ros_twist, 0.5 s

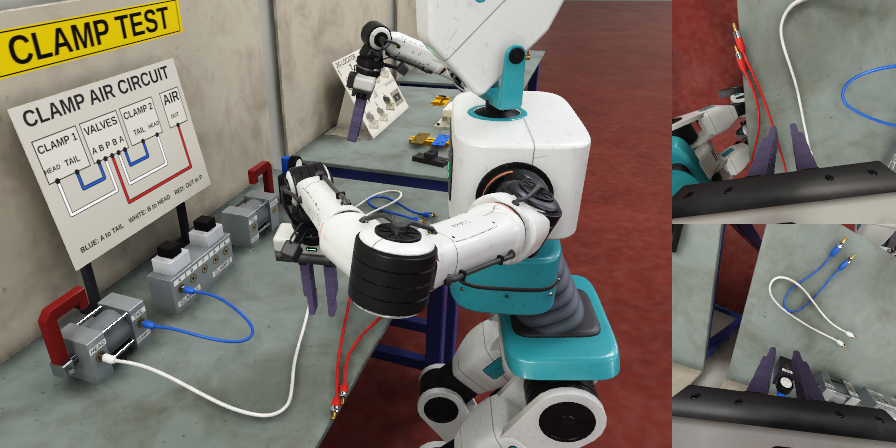R 388 -431 192, 24 0 -97, 0 100 0, 30. L 361 191 80, 0 -17 -99, 100 -5 1, 24. Base. Camera 177 1015 677, 16 -87 -46, -99 -16 -4

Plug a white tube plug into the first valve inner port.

right_twist: {linear: {x: 0.000, y: 0.000, z: 0.000}, angular: {x: 0.00, y: 0.00, z: 0.00}}
right_gripper: {position: 0.030}
left_twist: {linear: {x: -0.123, y: -0.060, z: -0.053}, angular: {x: 0.07, y: -0.01, z: -0.52}}
left_gripper: {position: 0.024}
cmd_vel: {linear: {x: 0.000, y: 0.000}, angular: {z: 0.000}}
